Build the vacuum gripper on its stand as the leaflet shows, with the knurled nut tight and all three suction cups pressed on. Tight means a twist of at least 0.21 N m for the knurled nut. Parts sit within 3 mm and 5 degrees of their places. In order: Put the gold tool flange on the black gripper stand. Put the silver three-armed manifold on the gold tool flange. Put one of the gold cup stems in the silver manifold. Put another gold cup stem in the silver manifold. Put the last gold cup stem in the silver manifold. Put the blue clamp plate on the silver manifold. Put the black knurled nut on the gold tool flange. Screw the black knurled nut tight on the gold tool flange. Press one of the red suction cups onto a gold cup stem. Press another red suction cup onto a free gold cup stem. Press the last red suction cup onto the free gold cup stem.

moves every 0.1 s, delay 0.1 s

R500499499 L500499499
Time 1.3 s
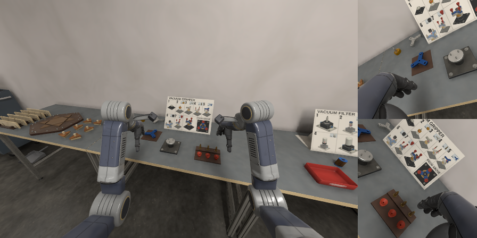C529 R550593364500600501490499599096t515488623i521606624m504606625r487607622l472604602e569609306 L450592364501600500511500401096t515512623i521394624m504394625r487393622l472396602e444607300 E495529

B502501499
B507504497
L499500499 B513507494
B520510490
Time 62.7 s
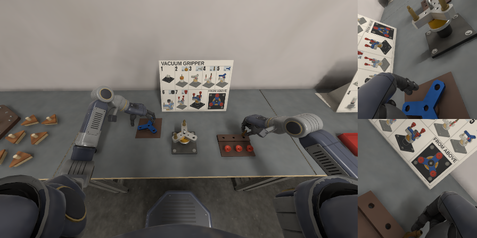C552 R578629331500600501469499595001t516536624i516557625m507545562r490543556l478542551e619588237 L448634348499600499404499473096t515510624i523397625m506397626r490460566l478461560e406616277 E500552

R450478492
R450479491
R450479491e499490548
R451481490e496488553
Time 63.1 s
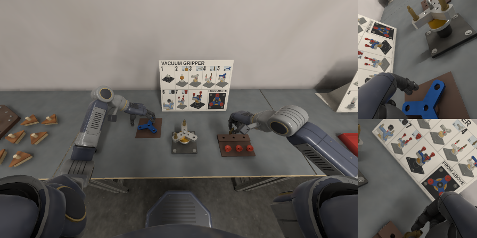C552 R557619328501600501469499595001t516536624i516557625m507545562r490543556l478542551e621585250 L448634348500600499404499473096t515510624i523397625m506397626r490460566l478461560e406616278 E500552

R451484489500500499500e489489558
R451486490e481489563
R450487492e473488566
R451491492e466489563
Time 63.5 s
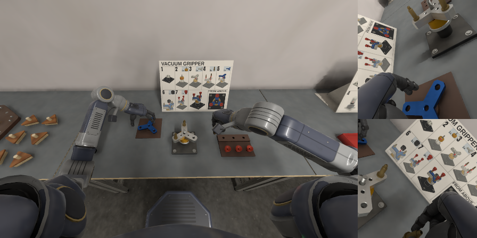C552 R536612324502600501469499595001t516536624i516557625m507545562r490543556l478542551e616580276 L448634348500600499404499473096t515510624i523397625m506397626r490460566l478461560e407616277 E500552

R455495493e463491554
R465501493e468496538
R479507495e480501520
R490508496
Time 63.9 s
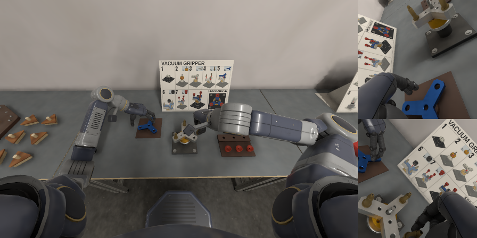C552 R517610321502600501469500595001t516536624i516557625m507545562r490543556l478542551e601576298 L448634348500600499404499473096t515510624i523397625m506397626r490460566l478461560e407616277 E500552

R497504498
hold
hold
hold
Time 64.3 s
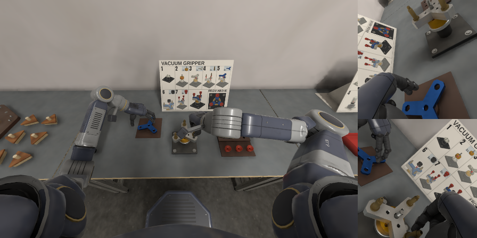C552 R514612320501600501469500595001t516536624i516557625m507545562r490543556l478542551e598577301 L448634348500600499404499473096t515510624i523397625m506397626r490460566l478461560e407616277 E500552

hold
hold
R501500498
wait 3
R500502499501500500500
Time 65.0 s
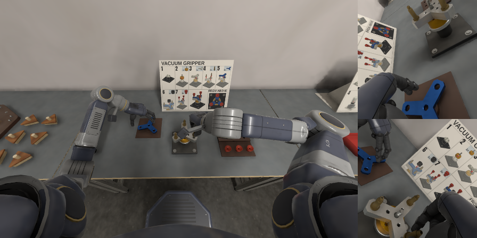C552 R514612320501600501469500595001t516536624i516557625m507545562r490543556l478542551e599577300 L448634348500600499404499473096t515510624i523397625m506397626r490460566l478461560e407616277 E500552

R500505498
R500506498
R500505499
R500505499
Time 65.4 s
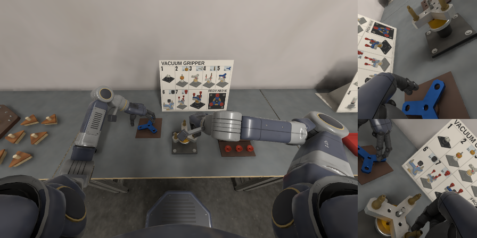C552 R514614320502600502469499595001t516536624i516557625m507545562r490543556l478542551e599578300 L448634348500600499404499473096t515510624i523397625m506397626r490460566l478461560e407616277 E500552

R500505499
R500506499
R500506499
R500504499
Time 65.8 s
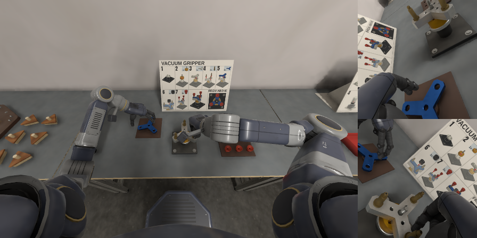C552 R514617320501600502469499595001t516536624i516557625m507545562r490543556l478542551e599580299 L448634348500600499404499473096t515510624i523397625m506397626r490460566l478461560e407616277 E500552

hold
hold
R500499499t501508498i501492498
Rt500503499i500497499
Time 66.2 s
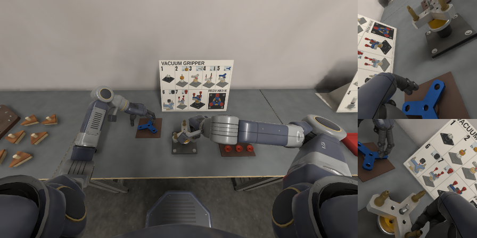C552 R514618320501600502469499595001t516536624i516557625m507545562r490543556l478542551e599580299 L448634348500600499404499473096t515510624i523397625m506397626r490460566l478461560e407616277 E500552

R500499499t500499500i500501500
Rt500498500i500502500
Rt500497500i500503500
Rt500496500i499504500
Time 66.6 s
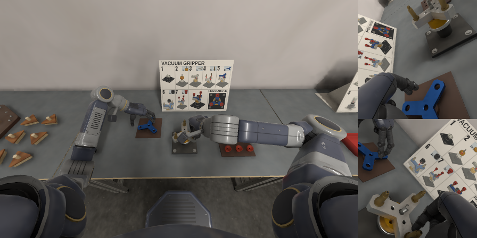C552 R514618320501600502469499595003t516534624i516559626m507545562r490543556l478542551e599580299 L448634348500600499404499473096t515510624i523397625m506397626r490460566l478461560e407616277 E500552

R501499499t500492500i499508500m500499505r500498504l500498504
Rm500499504l500499503
Rm500499508r500498507l501498506
Ri500502500m500500503
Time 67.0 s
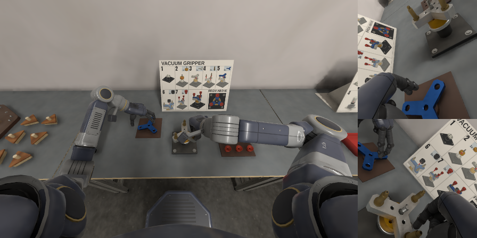C552 R514618320501600502469499595013t515527624i515566626m507544566r490542559l478540553e599580299 L448634348500600499404499473096t515510624i523397625m506397626r490460566l478461560e407616277 E500552

R500494499t500494500i500506500m500500502l500500503 L501502498t500503500i500497499m500497500
R500481498t500492500i500508500m500500502r500500502l500500502 L501508498
R509481497r500500502l500500502 L501512499
R529499495500498500500m499500505r500500502e531500467 L500514499
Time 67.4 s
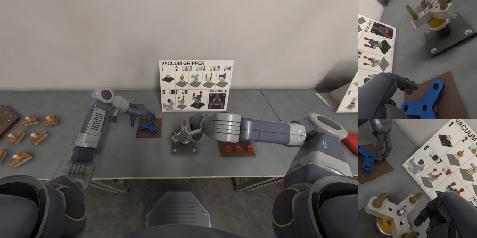C552 R514614320501600502469499595021t515522624i515572626m507544569r490541563l478540557e599579300 L448635347500600499404499473096t515512623i523395625m506394626r490460566l478461560e407617277 E500552

R546515493500497500500e548508437 L501514498
R552520491500497501500r500499501e546512419 L502511498
R551522491500497501500m500500501e536509411 L501507498
R550524492499497500500e524503409
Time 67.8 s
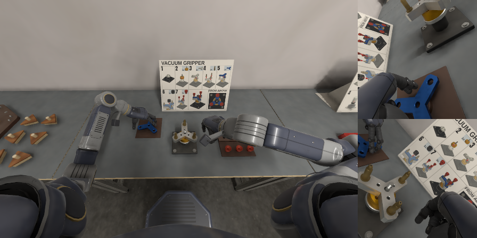C552 R531617317501600502466499594027t515518624i515576626m506544574r490541565l478539559e616580276 L448641347500600499404499473096t515512623i523394624m506394626r490460566l478461560e408618275 E500552

R547524493499497500500e512497417 L499501500500499499500
R543523494500498500500e504492432 L500500500
R534520495500498500500
R523516496
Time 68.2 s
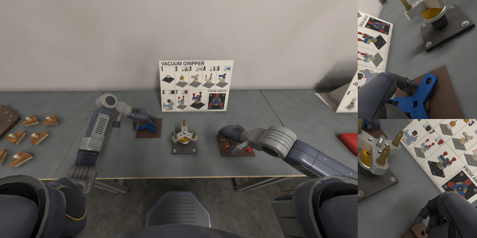C552 R552629315501600501462499592027t515518624i515576626m506544574r490540566l478539559e622580241 L448643348500600499404500472096t515512623i523394624m506394626r490460566l478461560e409619274 E500552

R513511497500499500500
R505505499
R501501499
hold
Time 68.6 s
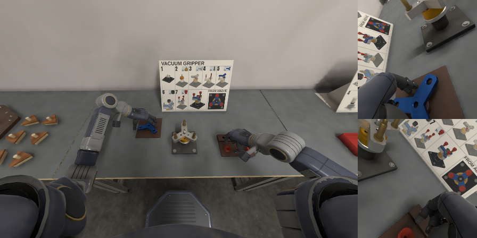C552 R559634314500600501460499592027t515518624i515576626m506544574r490540566l478539559e622579232 L448643348500600499404500472096t515512623i523394624m506394626r490460566l478461560e409619274 E500552

hold
hold
hold
L499500499
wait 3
Lt500488501i500507501m500507499
L499499499t500484501i500512501m500512499
Lt500485501i500513501m500511500
Lt500488500m500513500
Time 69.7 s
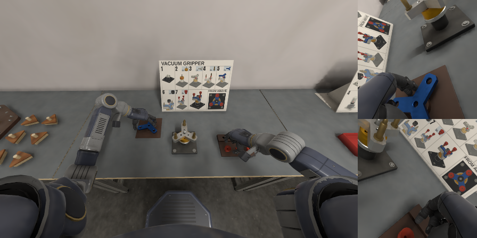C552 R558634314500600501460499592027t515518624i515576626m506544574r490540566l478539559e622579232 L448643347500600499404500472083t515501624i523403625m506402625r490460566l478461560e409619274 E500552

Lt500495501i500501501m500502501
Lt500486501i500504501m500505500r500500498l501500498
Lt501477500i500509501m499509500r500500497
Lt501475499i500511501m499511499l501499497
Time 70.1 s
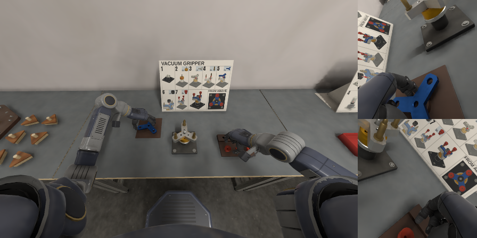C552 R559634314500600501460499592027t515518624i515576626m506544574r490540566l478539559e622579232 L448643347500600499404500472081t515499624i523404626m507404625r490460565l479461559e409619274 E500552

L500498499i500511501r500500497
L500496499i500512501m499512499r500500497l501500497
L500493500l500500498
L500490499m499512500r500500497l500500498
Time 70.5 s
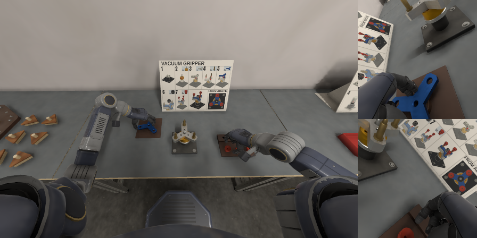C552 R559634314500600501460499592027t515518624i515576626m506544574r490540566l478539559e622579232 L448642347500600499404500472079t515498624i523404626m507404625r490460561l479460555e409619274 E500552

L500489499i500511501l500500498
L500488499
L500490499r500499497l500499498
hold
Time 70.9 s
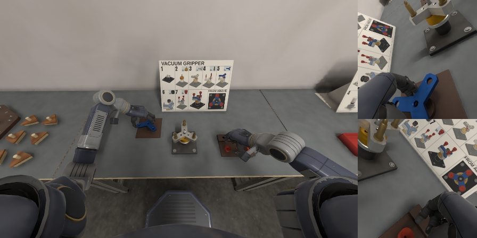C552 R559634314500600501460499592027t515518624i515576626m506544574r490540566l478539559e622579232 L448637348500600499404500472079t515498624i523404625m507404625r490460559l479460553e408618276 E500552

hold
L499499499
Li501511501r500499499l500499499
hold
L500498499
L503489498501499500500r499498499
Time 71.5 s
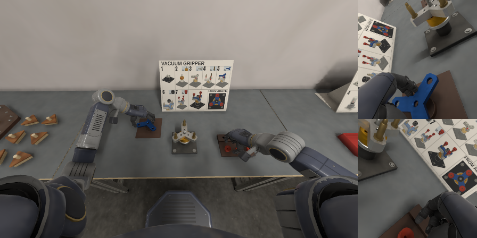C552 R559634314500600501460499592027t515518624i515576626m506544574r490540566l478539559e622579232 L448637348500600499404500472079t515498624i523404625m507404625r490459556l478458551e407617276 E500552

L506477497500498500500
L514468493500496500500
L522463489500495499500
L530465485500495499500e500493512
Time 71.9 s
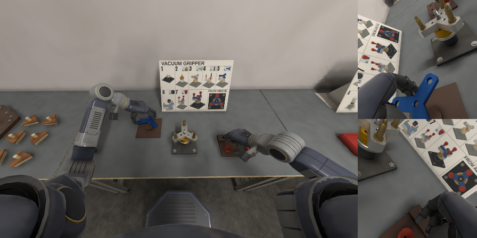C552 R559634314500600501460499592027t515518624i515576626m506544574r490540566l478539559e622579232 L453626346500600499405500467079t515498624i523404625m507404625r490457556l478458551e407616278 E500552

L534469483500495499500
L537475480500495499500
L538478479500495499500
L539481477499495499500
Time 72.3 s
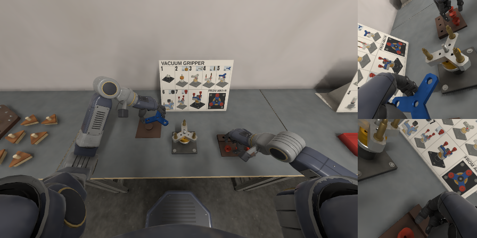C552 R559633314500600501460499592027t515518624i515576626m506544574r490540566l478539559e622579232 L468613338501600499408501460079t515498624i523404625m507404625r490457556l478458551e409613284 E500552

L540484476499494499500
L540487476500494499500
L540489477500495499500
L536495480500496499500
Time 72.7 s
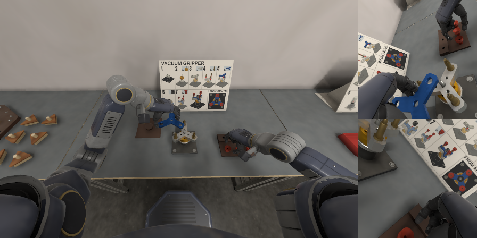C552 R558634314500600501460499592027t515518624i515576626m506544574r490540566l478539559e622579232 L486607329502600499412502453079t515498624i523404625m507404625r490457556l478458551e415612290 E500552

L531502483500496499500
L521507488500497499500
L511509493500498499500e503504497
L504507496
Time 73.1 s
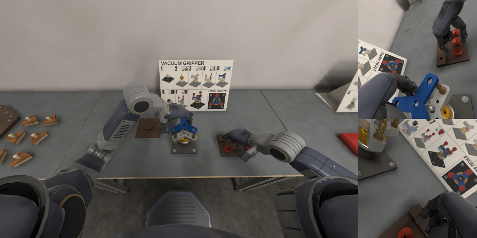C552 R558634314500600501460499592027t515518624i515576626m506544574r490540566l478539559e622579232 L498608323503600499415502448079t515498624i523404625m507404625r490457556l478458551e421612294 E500552

hold
hold
hold
L500501499501499501500
L500502499
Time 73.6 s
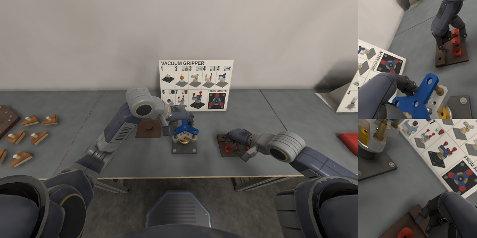C552 R558634314500600501460499592027t515518624i515576626m506544574r490540566l478539559e622579232 L499609322504600499415502448079t515498624i523404625m507404625r490457556l478458551e421613293 E500552

L499503499501499501500
L499504499
L499505499
L499506499
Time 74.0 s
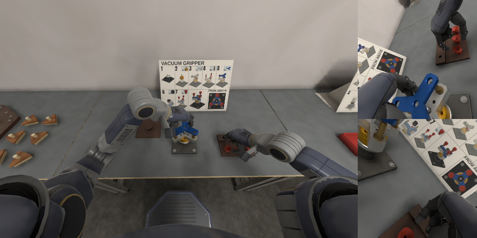C552 R558634314500600501460499592027t515518624i515576626m506544574r490540566l478539559e622579232 L499611322502600500416502446079t515498624i523404625m507404625r490457556l478458551e421613292 E500552

L499505499
L500504499
L500503499
hold
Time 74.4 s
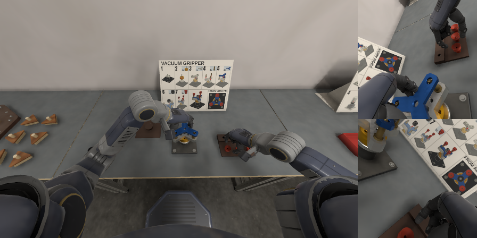C552 R558634314500600501460499592027t515518624i515576626m506544574r490540566l478539559e622579232 L499614322502600500416502446079t515498624i523404625m507404625r490457556l478458551e421615290 E500552

L499499499
hold
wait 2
L499500498
L499502498
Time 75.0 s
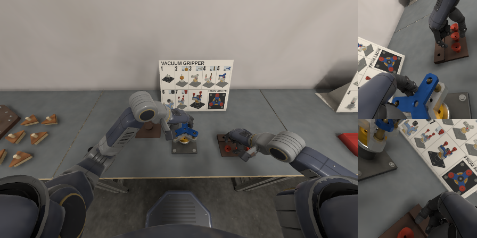C552 R558634314500600501460499592027t515518624i515576626m506544574r490540566l478539559e622579232 L499614322502600500416502446079t515498624i523404625m507404625r490457556l478458551e421615290 E500552

L499504499
L499506499
L499508499i501511501m498512499
L499510499
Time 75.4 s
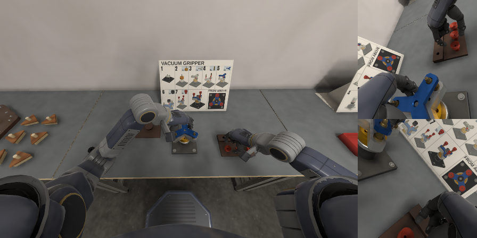C552 R558634314500600501460499592027t515518624i515576626m506544574r490540566l478539559e622579232 L499616322502600500416502446079t515498624i523404625m507404625r490457556l478458551e421617288 E500552

L499509499
L499505499
hold
hold
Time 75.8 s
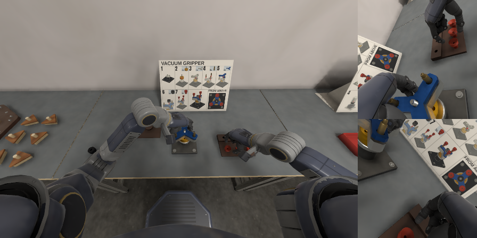C552 R558634314500600501460499592027t515518624i515576626m506544574r490540566l478539559e622579232 L499620322502600500416502446079t515498624i523404625m507404625r490457556l478458551e421619285 E500552

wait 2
L499498498t501482500i501509501m498508500
L500498498t500494500i500503500m499503500
Lt500502500i500499500m500499500
Lt500504500i500497500m501497500
L499499499t500504500i500496500m500496500
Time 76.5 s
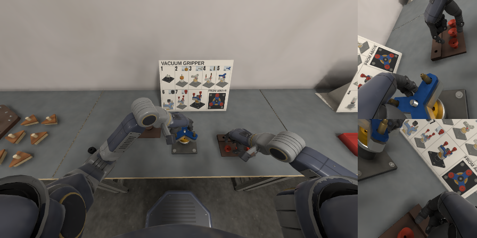C552 R558634314500600501460499592027t515518624i515576626m506544574r490540566l478539559e622579232 L499620322502600500416502446080t515499624i523404625m506404625r489457556l478458551e421619285 E500552

Lt500504500i500496500m500495500
Lt500509499i501493499m500493500r500500503l500500503
Li501496500m500496501r500501504l500501503
Lt500505500i501499500m500499500r500502507l501502506
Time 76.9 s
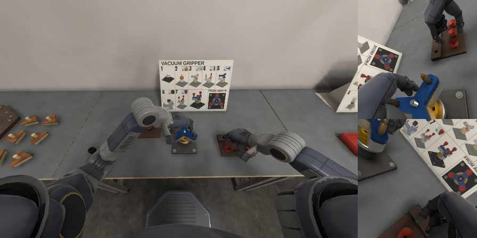C552 R558634314500600501460499592027t515518624i515576626m506544574r490540566l478539559e622579232 L499619322502600500416502446092t515505624i523398625m507398625r489457556l478458551e421619286 E500552

L499496499t500491501i500508501m500506500r501503508l501502507
L500483499t500484501i500512501m500511500
L497473499500499500500t500486500m500512500
L484476498500495500500t500490500i500492498m500512500r500500501
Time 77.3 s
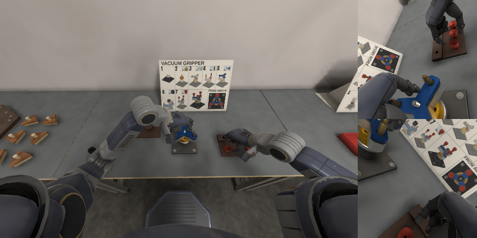C552 R558634314500600501460499592027t515518624i515576626m506544574r490540566l478539559e622579232 L499616322502600500416502446084t515501625i523404627m507402625r490460565l478461559e421617288 E500552

L471485497500489500500t500488500m500512500
L460496495500485500500t500492500m500512500
L454505494500482500500m500506500e482514470
L452508494500481501500t500497500m500505500e484516464
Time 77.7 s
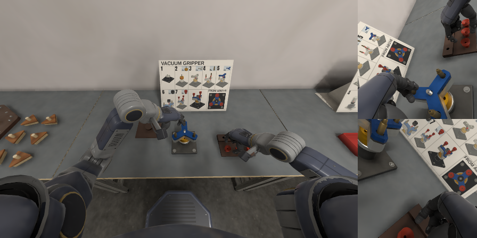C552 R558634314500600501460499592027t515518624i515576626m506544574r490540566l478539559e622579232 L488610321502600501424502435066t515487625i523397625m507417625r490460566l479461560e418616287 E500552

L451508494499482501500m500503500e490516461
L451508494499482501500t500494499i500503501m500504499r500500499l500500499e495516460
L452508495500481501500t500499500i500503500m500502500r499500500e499515462
L452508495500481501500i500510500
